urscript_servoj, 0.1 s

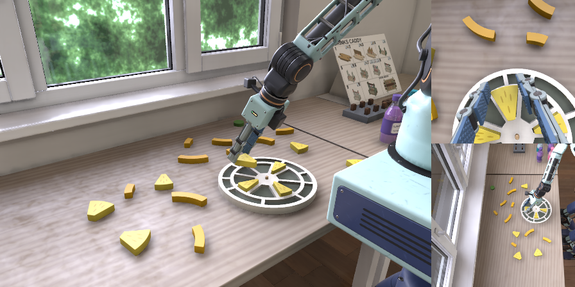R joints -122 -58 -121 134 -123 36 81, 485 -1 74, 44 11 -89, 24 -97 0, 46. Torso joints 352. Base. Camera -126 521 466, 74 -53 -42, -58 -81 0
servoj([-2.1374, -1.0206, -2.1201, 2.3411, -2.1423, 0.6215, 1.4054])
rq_move(169)
set_torso([0.352])
set_base([0.000, 0.000, 0.0000])

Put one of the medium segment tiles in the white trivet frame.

servoj([-2.1414, -1.0720, -2.1367, 2.3445, -2.1972, 0.6532, 1.4252])
rq_move(178)
